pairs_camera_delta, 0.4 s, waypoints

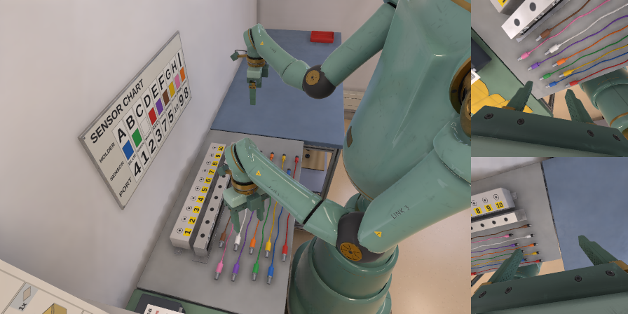R 79 -247 1075, 5 70 72, 24 -71 67, 110. L 36 175 761, 8 84 54, 86 -33 39, 65. Base. Camera 836, -5 -69 -72

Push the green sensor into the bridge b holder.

R: position x=+0 y=+0 z=+0 | L: position x=+6 y=+13 z=-19 rotation rx=-3.5 ry=+12.9 rz=+9.4 grip=-10
